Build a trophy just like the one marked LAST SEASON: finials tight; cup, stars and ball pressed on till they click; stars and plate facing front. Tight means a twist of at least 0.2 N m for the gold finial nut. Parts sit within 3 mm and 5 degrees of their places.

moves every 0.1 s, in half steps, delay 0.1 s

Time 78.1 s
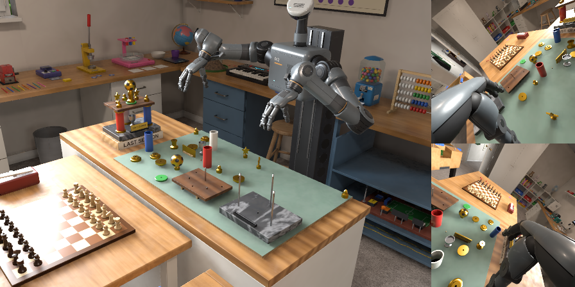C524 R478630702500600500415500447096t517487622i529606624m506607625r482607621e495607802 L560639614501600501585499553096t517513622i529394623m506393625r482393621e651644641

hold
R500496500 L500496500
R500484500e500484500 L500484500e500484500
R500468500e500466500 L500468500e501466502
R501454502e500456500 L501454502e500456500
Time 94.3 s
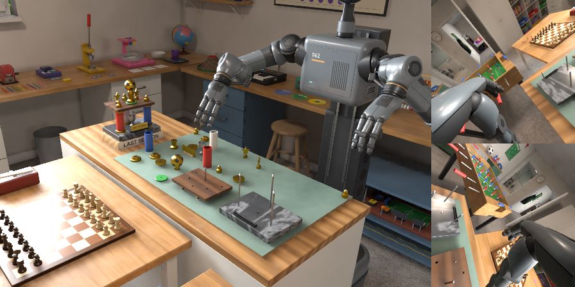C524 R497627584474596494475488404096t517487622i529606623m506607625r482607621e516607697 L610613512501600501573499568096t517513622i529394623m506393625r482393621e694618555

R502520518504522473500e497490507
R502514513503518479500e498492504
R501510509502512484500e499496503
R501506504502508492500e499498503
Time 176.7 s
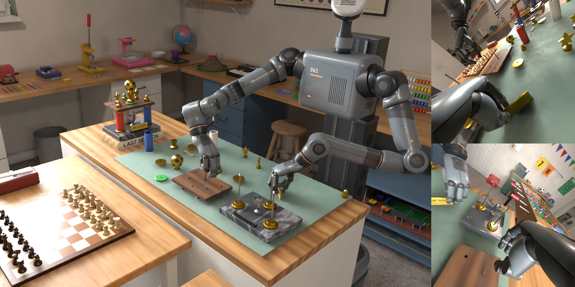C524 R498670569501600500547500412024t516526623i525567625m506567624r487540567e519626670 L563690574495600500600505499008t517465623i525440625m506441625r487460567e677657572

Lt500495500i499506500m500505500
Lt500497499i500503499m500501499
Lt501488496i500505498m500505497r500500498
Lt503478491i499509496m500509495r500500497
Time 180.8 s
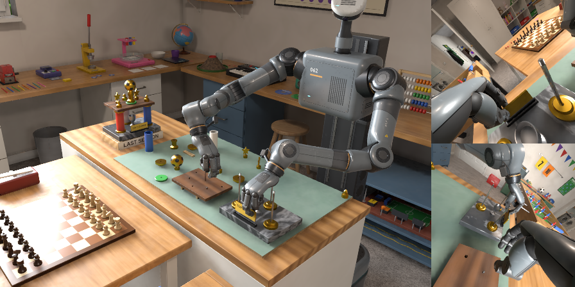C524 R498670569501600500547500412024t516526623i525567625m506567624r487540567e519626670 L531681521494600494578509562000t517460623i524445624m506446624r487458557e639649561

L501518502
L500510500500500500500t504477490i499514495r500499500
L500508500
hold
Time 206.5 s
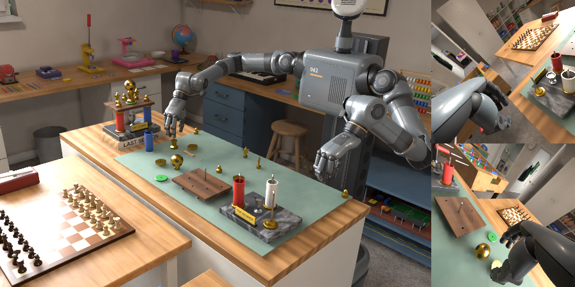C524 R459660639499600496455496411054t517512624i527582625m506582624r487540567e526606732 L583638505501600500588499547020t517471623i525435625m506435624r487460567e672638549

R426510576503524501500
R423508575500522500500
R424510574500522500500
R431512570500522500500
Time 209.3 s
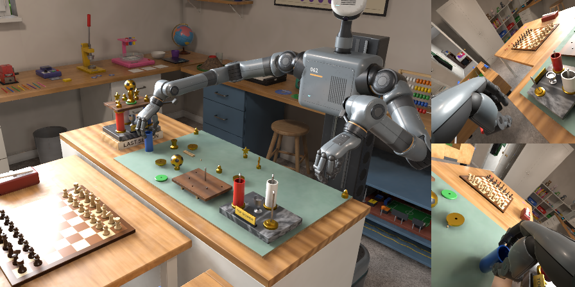C524 R426678671498600498428497431033t517522624i526571625m506571624r487540566e524616725 L583638505501600500588499547020t517471623i525435625m506435624r487460567e672638549

Rt501514497m500495498r500500497
R500496500t501514497i499491498m500493498r500500497
R502490499t501514497r500500497
R506478494t501515497r500500497e498482508
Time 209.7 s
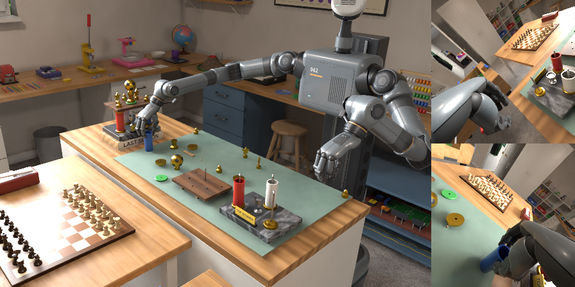C524 R426677671498600498428497431031t517523623i526570625m506571624r487540562e524616725 L583638505501600500588499547020t517471623i525435625m506435624r487460567e672638549

R513470487500498500500r500500497
R525464469500494500500t502516496m500493498
R538462453500492500500r500501498
R550462438500492500500t502517496i499491498r500501498
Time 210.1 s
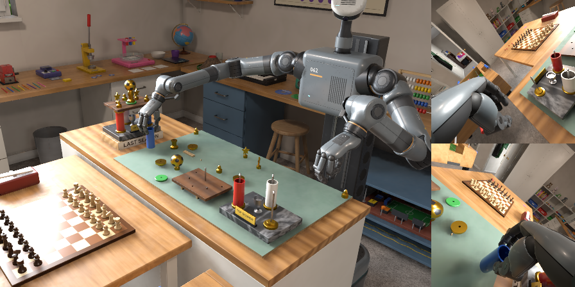C524 R429671666498600498430497429031t516523623i526570625m506571624r487540559e524612727 L583638505501600500588499547020t517471623i525435625m506435624r487460567e672638549

R559466430500490500500t502518496i499490498m500491498
R563466425500488500500t503520495i499489497m500491497r500501499
R563466422499488498500
R562466423499488498500r500501499
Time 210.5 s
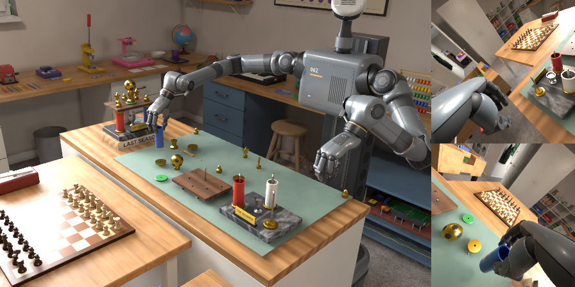C524 R442663650498600498436497424030t517523623i526570625m506570624r487542557e525608730 L583638505501600500588499547020t517471623i525435625m506435624r487460567e672638549

R562468423500488500500i499490498
R563470422500488500500
R563472422500488500500
R565474421499488498500
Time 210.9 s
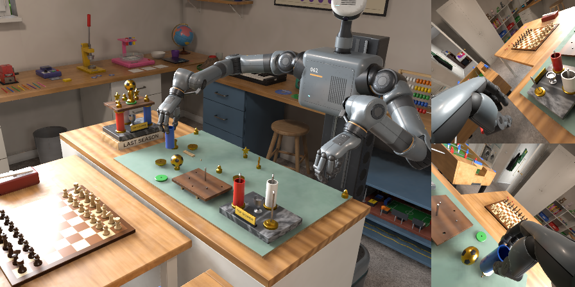C524 R456655633498600498443497418030t517523623i526570625m506570624r486542556e524608728 L583638505501600500588499547020t517471623i525435625m506435624r487460567e672638549

R564476419499488498500e485510469
R564478419498488501500e483508468
R565478421498488501500e483516461
R565480421499488498500e482520452
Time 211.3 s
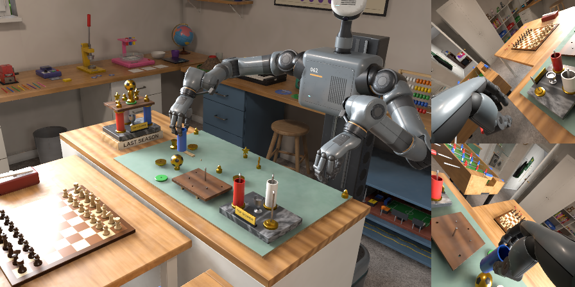C524 R472650613498600497451496413030t517523623i526570625m506570624r486542556e519611719 L583639505501600500588499547020t517471623i525435625m506435624r487460567e672638549

R565478421499488498500
R565478421500488500500
R565478421498488501500
R565478421498488501500
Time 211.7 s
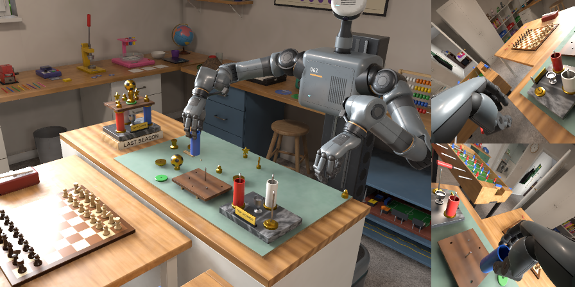C524 R485645597499600497459497409030t517523623i526570625m506570624r486542556e516614710 L583638505501600500588499547020t517471623i525435625m506435624r487460567e672638549

R565478421500488500500
R564478419500488500500
R562478420498488501500
R563478422498488501500
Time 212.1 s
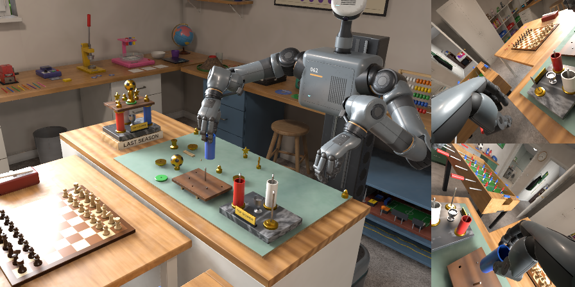C524 R501640577498600497468496405030t517523623i526570625m506570624r486542556e513617690 L583638505501600500588499547020t517471623i525435625m506435624r487460567e672638549

R566478422500488500500
R565478421500488500500
R564478419497488499500
R565482421497488499500
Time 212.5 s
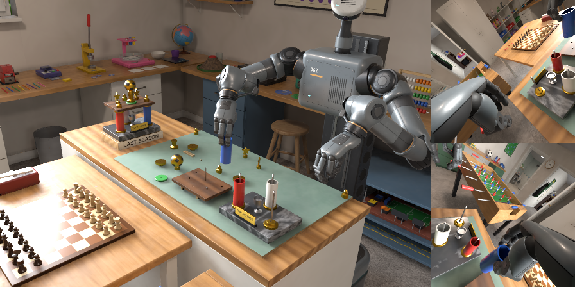C524 R516635559499600496477496403030t517523623i526570625m506570624r486542556e515616671 L583638505501600500588499547020t517471623i525435625m506435624r487460567e672638549

R565484421498488501500e517482421
R565488421498488501500e523480422
R567494420500488500500e530482422
R567498420500488500500
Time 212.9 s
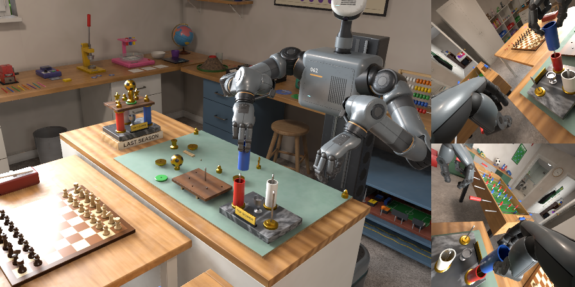C524 R530633541499600497487497401030t517523623i526570625m506570624r486542556e520612653 L583638505501600500588499547020t517471623i525435625m506435624r487460567e672638549

R565498421497488499500
R562500423497488499500
R558504428498490501500
R546506443498492501500
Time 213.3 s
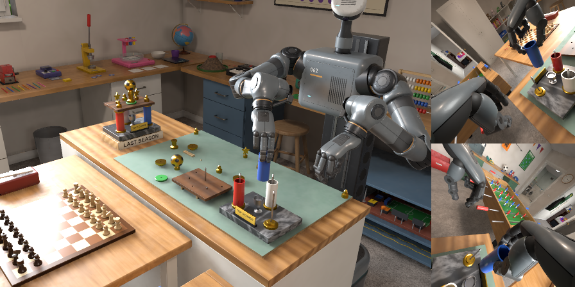C524 R544633524499600497496497400030t517523623i526570625m506570624r486542556e530608637 L583638505501600500588499547020t517471623i525435625m506435624r487460567e672638549

R532508462497494499500
R516506480497496499500
R504502492
hold
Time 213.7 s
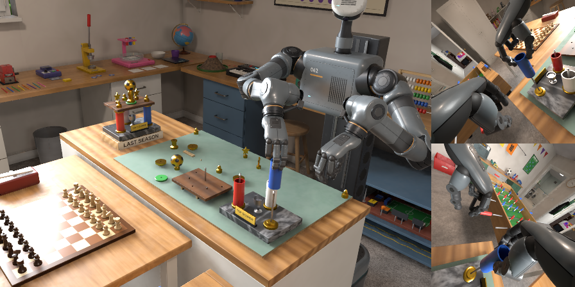C524 R549634519499600496499496400030t517523623i526570625m506570624r486542556e535607633 L583638505501600500588499547020t517471623i525435625m506435624r487460567e672638549

R500500500
hold
hold
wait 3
R500510500
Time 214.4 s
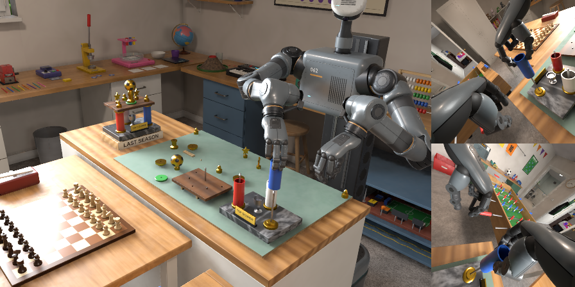C524 R549634519499600496499496400030t517523623i526570625m506570624r486542556e535607633 L583638505501600500588499547020t517471623i525435625m506435624r487460567e672638549

R501524502
R499544503
R498560501501500497500
R500572500
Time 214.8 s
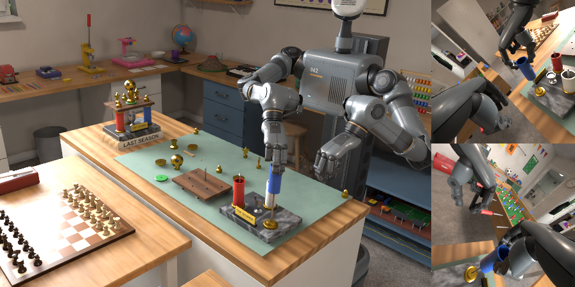C524 R549642519499600496499496400030t517523623i526570625m506570624r486542556e535612634 L583638505501600500588499547020t517471623i525435625m506435624r487460567e672638549

R500574500500500500500
R500574500e506526508
R501570502
R499558503
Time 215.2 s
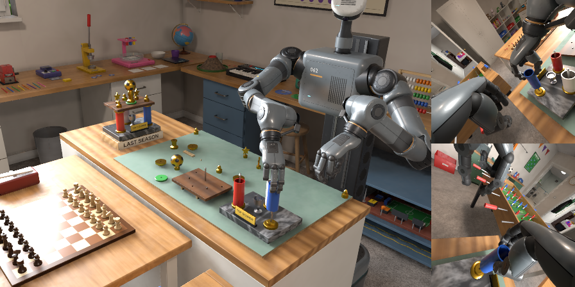C524 R549656519500600496499496400030t517523623i526570625m506570624r486542556e537617635 L583638505501600500588499547020t517471623i525435625m506435624r487460567e672638549

R500544500
R502530499
R500518500
R498508501
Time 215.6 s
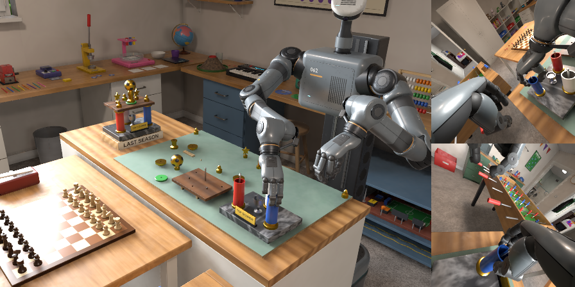C524 R549666519500600496499496400030t517523623i526570625m506570624r486542556e538621635 L583638505501600500588499547020t517471623i525435625m506435624r487460567e672638549

R499504503
hold
R500500500
hold
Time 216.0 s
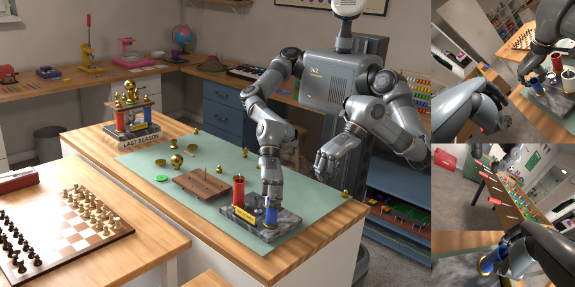C524 R549668519500600496499496400030t517523623i526570625m506570624r486542556e539622635 L583638505501600500588499547020t517471623i525435625m506435624r487460567e672638549

hold
R500502500t501515496i499492498m500494498
Rt500505499i500497499m500498499
Rt500499500i500501500m500501500
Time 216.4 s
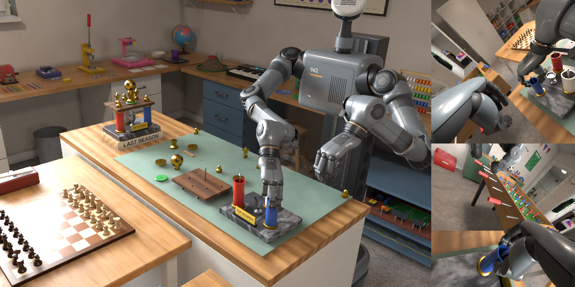C524 R549668519500600496499496400031t517523623i526570625m506571624r486542556e539621635 L583638505501600500588499547020t517471623i525435625m506435624r487460567e672638549

R501500502t500499500i500501500m500501500
R501498502t500499500i500502500m500502500
R500496500t500498500i500502500m500502500
Rt500494500i501506500m500506500r500499502
Rt500493500i501506500m500506500r500499505
